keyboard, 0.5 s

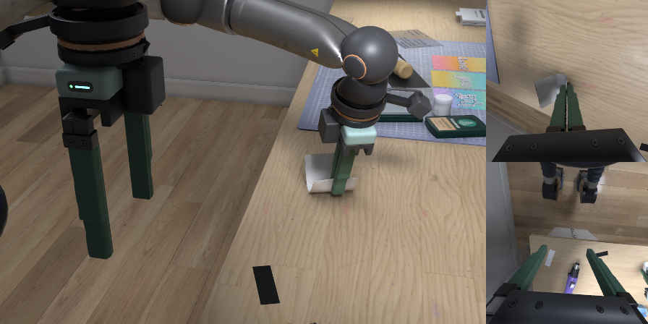R -104 281 442, 0 100 0, 23 0 97, 80. L 133 449 778, -6 95 32, 12 33 -94, 2. Camera 1231, 0 47 88, 100 1 0

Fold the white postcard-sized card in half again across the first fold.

L> r1 w3 k16 l3 x2
